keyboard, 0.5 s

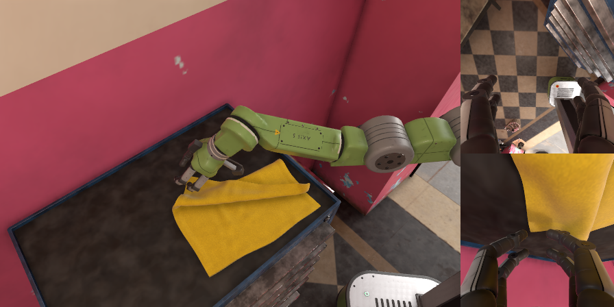R -118 725 492, -56 82 12, -20 0 -98, 30, tips 18 -23 146, 18 22 146, -18 23 147, -18 -23 147. L 64 615 -104, 0 100 0, 11 0 99, 126, tips 18 74 147, 18 -74 147, -18 -74 147, -18 74 147. Camera 1722, -1 79 61, 100 1 0

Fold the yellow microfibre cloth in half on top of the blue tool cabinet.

R> f13 s1 x1 thumb 0 2 0 index 0 -2 1 middle 0 -3 0 ring 0 2 0
